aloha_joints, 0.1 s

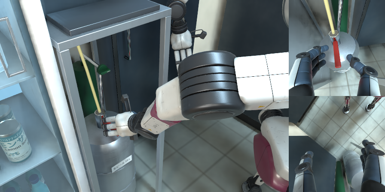R joints 169 10 -4 115 -11 -28 -89, 541 -305 654, -23 0 -97, 0 100 0, 126, tips 0 -75 145, 23 74 147, 0 74 147, -23 74 147. L joints 126 5 36 76 -27 22 41, 788 -43 549, 56 -57 -60, -79 -57 -21, 56, tips 0 36 145, 23 -30 146, 0 -39 147, -23 -37 146. Torso joints 8. Camera 622 586 1175, 8 -78 -62, -100 -9 -1
[2.191, 0.092, 0.625, 1.332, -0.479, 0.378, 0.716, 0.45, 0.000, 0.036, 0.145, 0.023, -0.030, 0.146, 0.000, -0.039, 0.147, -0.023, -0.037, 0.146, 2.956, 0.168, -0.074, 2.013, -0.199, -0.494, -1.555, 1.00, 0.000, -0.075, 0.145, 0.023, 0.074, 0.147, 0.000, 0.074, 0.147, -0.023, 0.074, 0.147, 0.008]

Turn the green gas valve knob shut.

[2.247, 0.070, 0.571, 1.399, -0.489, 0.508, 0.633, 0.50, 0.000, 0.041, 0.145, 0.023, -0.039, 0.147, 0.000, -0.040, 0.146, -0.023, -0.040, 0.147, 2.960, 0.168, -0.075, 2.016, -0.199, -0.494, -1.555, 1.00, 0.000, -0.075, 0.145, 0.023, 0.074, 0.147, 0.000, 0.074, 0.147, -0.023, 0.074, 0.147, 0.008]
